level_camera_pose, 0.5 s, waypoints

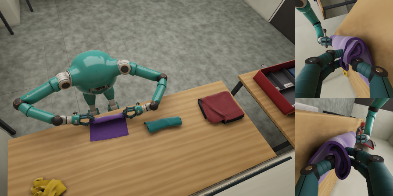R -298 1270 625, 93 29 21, 20 -91 37, 4, tips 0 -13 144, 12 8 145, -12 9 145. L -72 1271 678, -93 29 -21, 34 90 -26, 2, tips 0 13 144, 12 -6 144, -12 -7 144. Base. Camera 2130, 7 83 55, 100 -8 0
R425818406593529521520409537004t500500500i500500500m500500500 L482818419407529479534590474002t500500500i500500500m500500500 B500500500

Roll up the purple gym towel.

R426818406593529521528404507000t500525486i500482491m500481491 L482818419407529479528596506000t500477487i500516491m500517491
